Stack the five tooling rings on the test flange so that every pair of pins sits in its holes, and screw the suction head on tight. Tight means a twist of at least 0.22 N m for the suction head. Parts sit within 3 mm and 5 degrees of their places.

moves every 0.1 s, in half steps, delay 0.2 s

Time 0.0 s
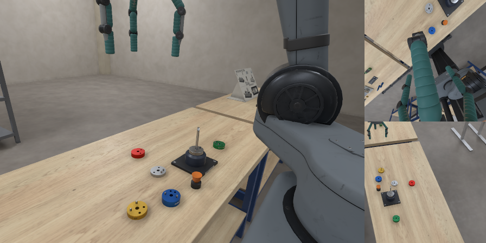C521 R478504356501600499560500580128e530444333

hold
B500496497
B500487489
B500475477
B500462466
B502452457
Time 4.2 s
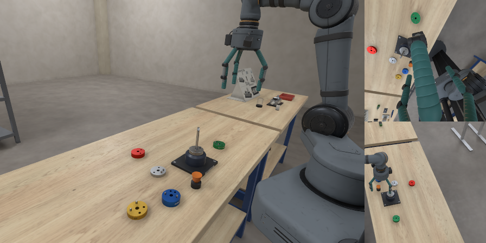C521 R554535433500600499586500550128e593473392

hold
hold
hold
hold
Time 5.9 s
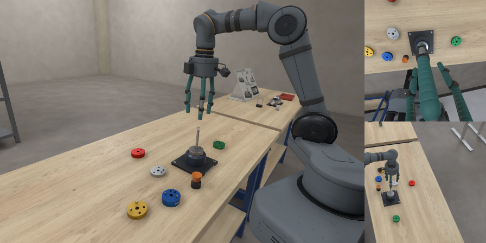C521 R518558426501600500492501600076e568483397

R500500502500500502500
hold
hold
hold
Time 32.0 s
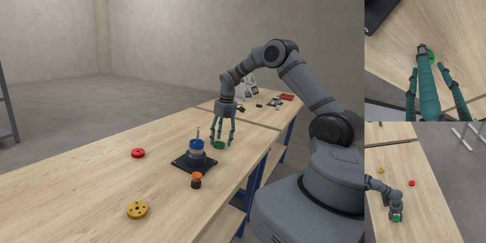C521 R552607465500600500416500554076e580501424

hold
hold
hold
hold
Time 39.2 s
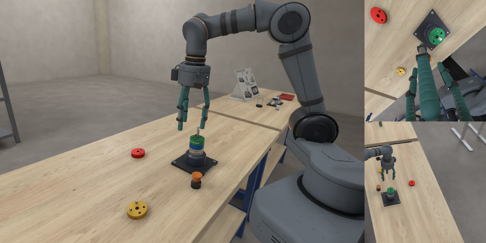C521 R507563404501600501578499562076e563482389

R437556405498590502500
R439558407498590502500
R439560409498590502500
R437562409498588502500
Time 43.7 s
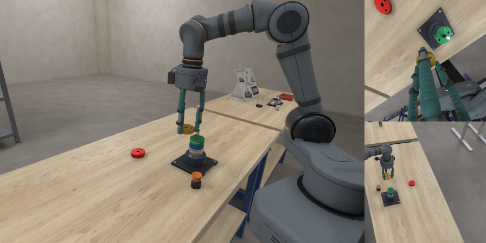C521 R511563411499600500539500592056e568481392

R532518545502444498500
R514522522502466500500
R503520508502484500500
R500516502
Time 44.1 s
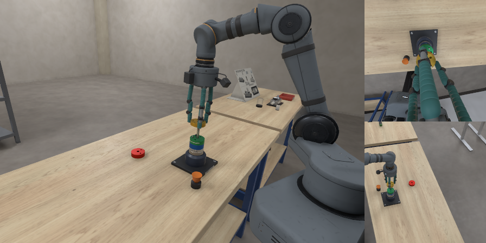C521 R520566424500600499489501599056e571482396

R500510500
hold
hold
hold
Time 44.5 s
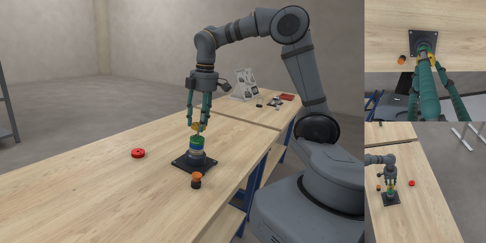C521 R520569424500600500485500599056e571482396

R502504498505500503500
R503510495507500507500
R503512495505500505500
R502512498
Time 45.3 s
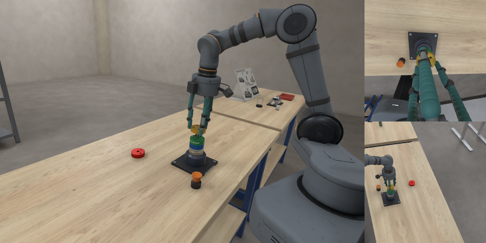C521 R520572424497600504485496599056e573481395

R500516498495500497500
R498532500493500493500e475524521
R498532500493500495500e481520518
R500520500
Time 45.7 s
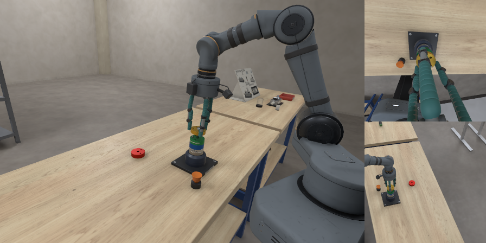C521 R520575424499600501485499599056e571484397

R500510500
R500508500
R500510500500500498500
R500508500
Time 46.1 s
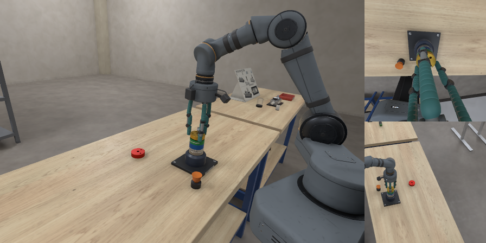C521 R520578424499600500485500599056e570485398

hold
R500506500
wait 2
R500504500500500502520
R500502500
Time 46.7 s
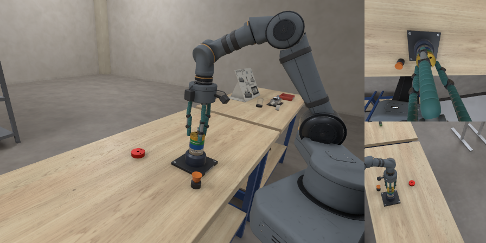C521 R520579424500600500485500599056e569485398

hold
R500498500
hold
hold
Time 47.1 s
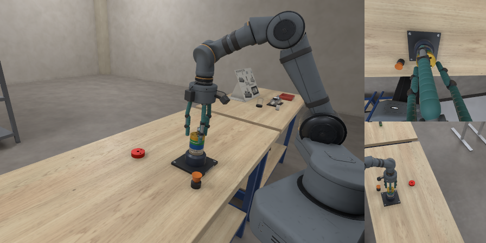C521 R520579424500600500485500599075e569485398

hold
hold
R500484500
R498464500
R486438502500496500500
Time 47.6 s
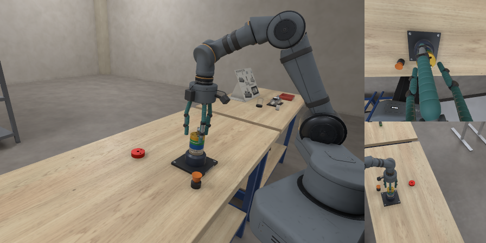C521 R520577424500600500485500599076e570484398

R470420505500490498500
R437436511500482498500
R406466518502476498500
R392500521502472498500
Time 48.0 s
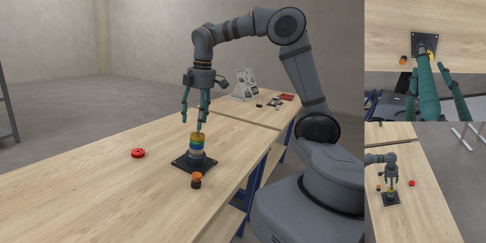C521 R513563425499600500477500597076e565484398

R390524519502470500500
R398546518502470500500
R404562519502470502500
R408570518500470502500
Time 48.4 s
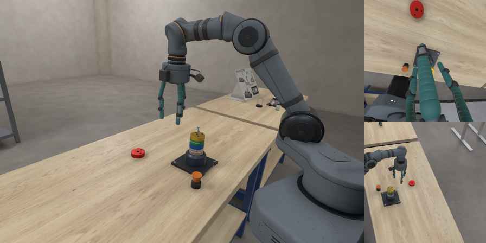C521 R490567429501600500457501590076e542493403

R410574518500470502500
R413578515502470502500
R419580514503470504500
R433580514503472504500
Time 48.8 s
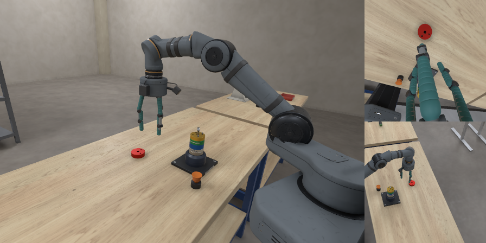C521 R471582432501600499438502578076e523508406

R451574513502476502500
R469556507502482502500
R483536505503490504500
R494516503
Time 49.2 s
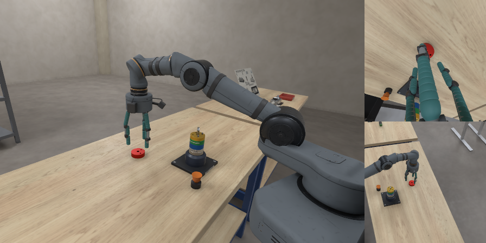C521 R461597434501600499425501566076e512522407

hold
R498500500
hold
R500506500
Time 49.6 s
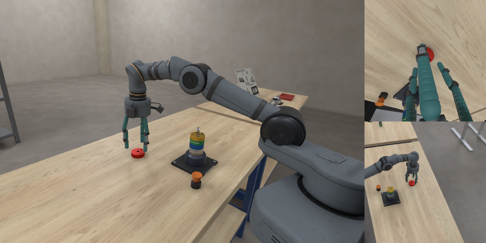C521 R460599435500600500424500565076e512522407

R501524504e501520506
R499544506
R499544506
R498530502500500500471
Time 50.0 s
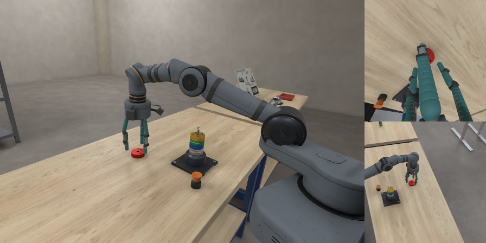C521 R460604435500600500424500565076e512526408

R500512500
hold
R500500500
hold
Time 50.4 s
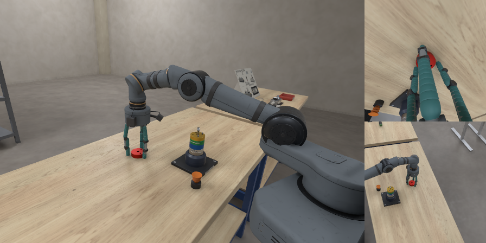C521 R460608435500600500424500565060e512528408

hold
hold
hold
hold
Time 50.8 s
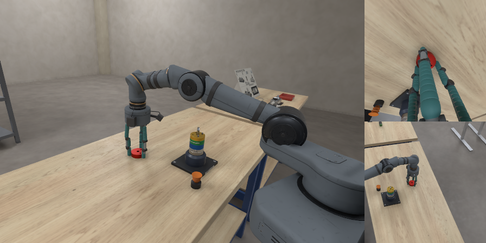C521 R460608435500600500424500565056e512528408

hold
R500486500
R502464500
R508434499500504500500
R518410497500510500500
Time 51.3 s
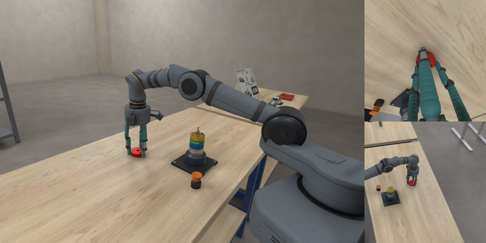C521 R460605435500600500424500565056e512526408

R539404491500518498500
R561412487498524498500
R576422485498530500500
R586428483498532498500e582434494
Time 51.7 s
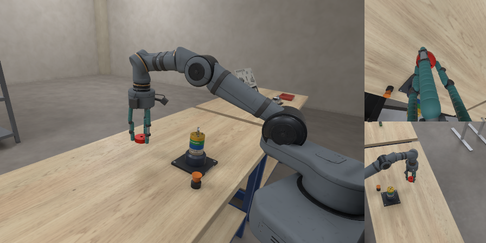C521 R467586434499600501433499574056e520511406

R590432480498532498500
R590434480498532498500
R592440480498532498500
R596446479498532498500
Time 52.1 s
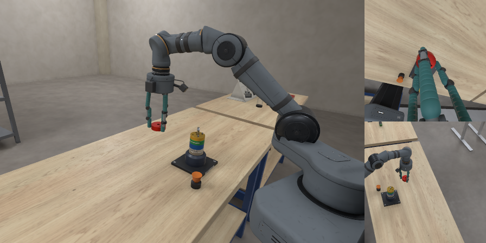C521 R486571431499600501452499588056e540496404

R602462480498532498500
R606478479497530496500
R598496479497528496500
R580510482498524498500
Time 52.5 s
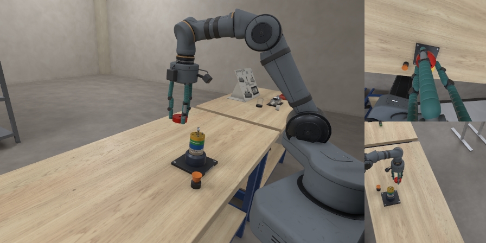C521 R508562426499600501474499597056e561485399

R553518489498518498500
R526520496498510498500
R508520499
R500518498500502500500
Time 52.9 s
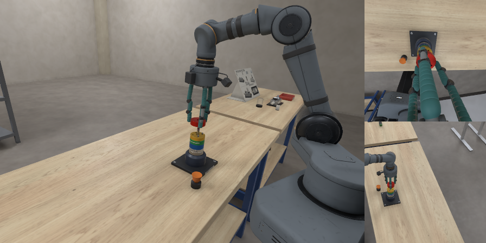C521 R520565424500600500487500599056e572482396

R500510500
hold
R500500500
hold
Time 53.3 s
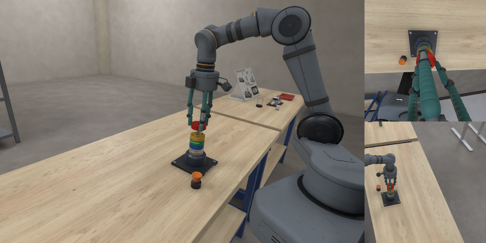C521 R520568424500600500488500599056e571482396

hold
R502504498505500503500
R503510495507500507500
R503512495
R503512495
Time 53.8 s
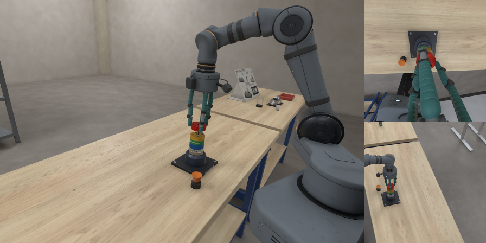C521 R520569424497600503488496599056e574482395

hold
R503504495500500498500
hold
hold
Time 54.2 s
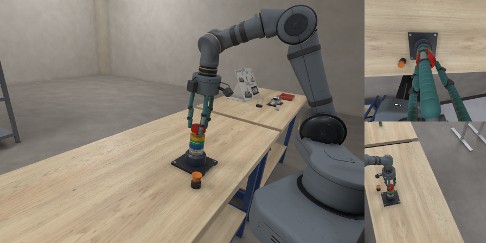C521 R520571424496600504488495599056e574482394

R500504498493500495500
R498508500490500492500
R498512500
R500512500
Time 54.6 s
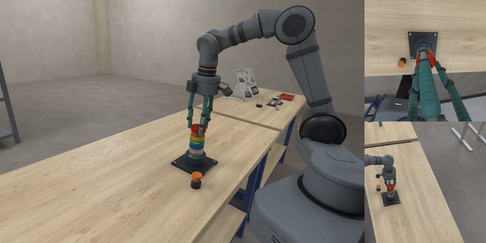C521 R520571424499600500488499599056e571483396

R502510500
R500510500
R498510500
R500506500
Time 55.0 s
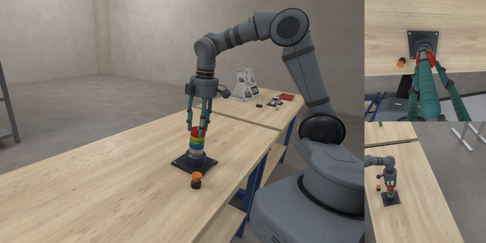C521 R520574424500600501488499599056e570484397

R500502500
R500502500
R500502500498500500500
hold
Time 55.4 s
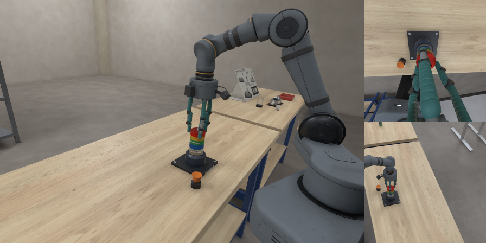C521 R520575424500600501488499599056e570484397

hold
R500500500
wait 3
R500500500500500500520
hold
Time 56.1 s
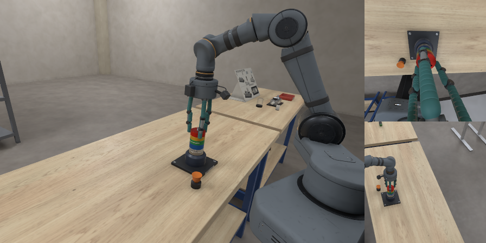C521 R520575424500600500488500599056e570484397

hold
hold
hold
hold
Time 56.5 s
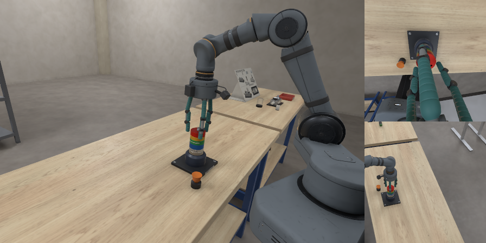C521 R520575424500600500488500599076e570484397

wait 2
R500484498500500500480
R501466494
R499446474500498500500
R499436447500496500500
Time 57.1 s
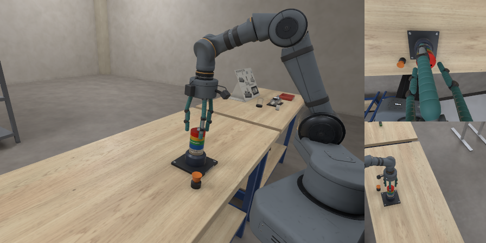C521 R520572424500600500488500599072e571483396

R497456415500494500500
R498490397500492498500
R499532399500490498500
R499564413500488498500
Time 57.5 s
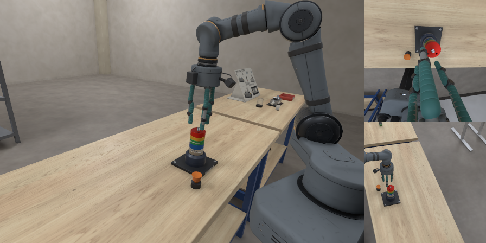C521 R520562410499600500485500599056e576479388

R499588435498488498500
R500600453498488500500
R500596465498490500500
R499584474498492502500
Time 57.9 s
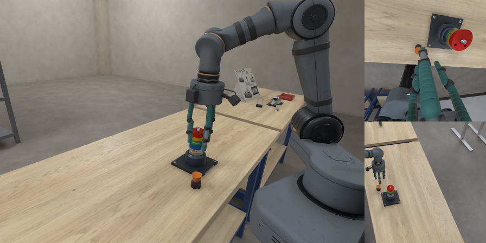C521 R520577393501600501476499597056e572480384

R499560484498494502500
R500536490
R501516496498498500500
hold
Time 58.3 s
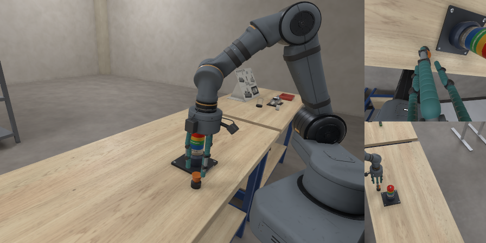C521 R520593388500600501471499596056e566483383

hold
hold
R497524507500522500500
R496546513500540500500e481528505
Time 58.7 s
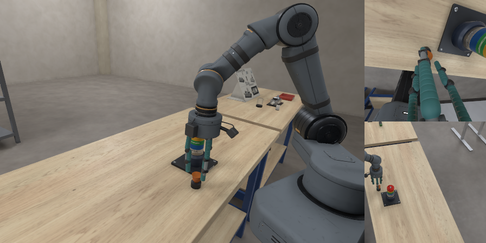C521 R520594388500600500470500595056e566483384

R498556511500528500500e477528506
R501550504500510502500e478524504
R500538500
R500524498500500502468
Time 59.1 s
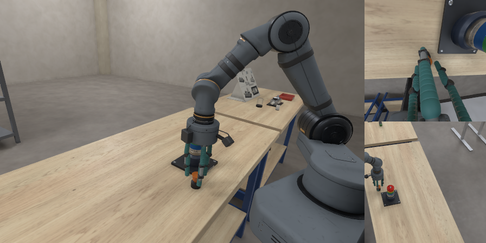C521 R520604390501600500489500599056e560489385

R500512498
R500504500
hold
hold
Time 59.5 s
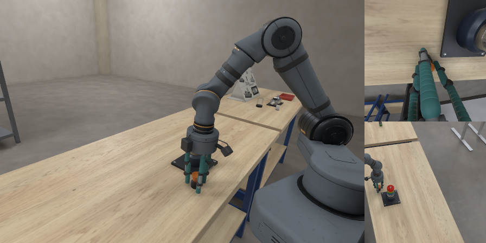C521 R520608389500600500489500599044e559490385

hold
hold
hold
hold
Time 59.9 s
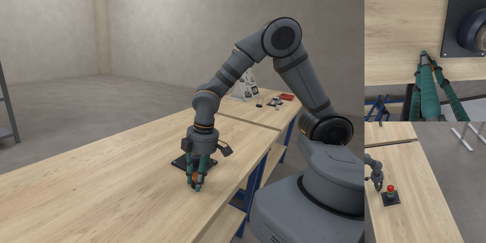C521 R520608390500600500489500599035e559490385

hold
R500482500
R500460500500498500500
R501428504500486498500
